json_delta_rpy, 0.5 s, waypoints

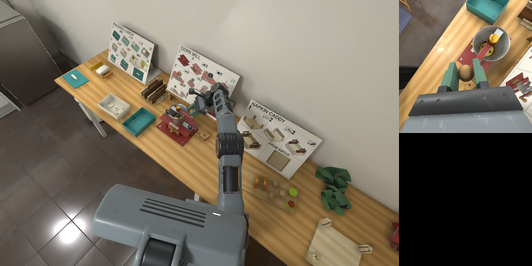R 604 274 259, -24 64 -73, 93 35 0, 31. Base. Camera -52 133 1121, 52 7 -85, 22 -97 5

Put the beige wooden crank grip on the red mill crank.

{"arm": {"position": {"x": 0.4, "y": -0.5, "z": -11.7}, "rotation": {"roll": 0.0, "pitch": 0.1, "yaw": 0.0}, "grip": 0.32}}
